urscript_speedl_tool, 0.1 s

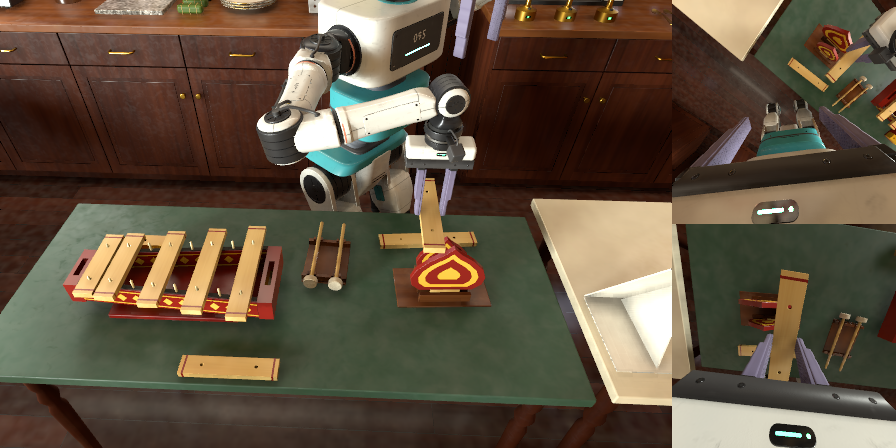R 203 641 749, 1 100 -1, -100 1 6, 41. L 312 391 1016, 0 100 0, -70 0 -72, 128. Base. Camera 871, 0 68 74, 100 0 0

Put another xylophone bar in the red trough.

speedl(in_tool([0.055, 0.287, 0.018, 0.00, 0.00, 0.00]), a=5) # right
rq_move(192) # right
speedl(in_tool([0.000, 0.000, 0.000, 0.00, 0.00, 0.00]), a=5) # left
rq_move(0) # left
set_base([0.000, 0.000, 0.00])
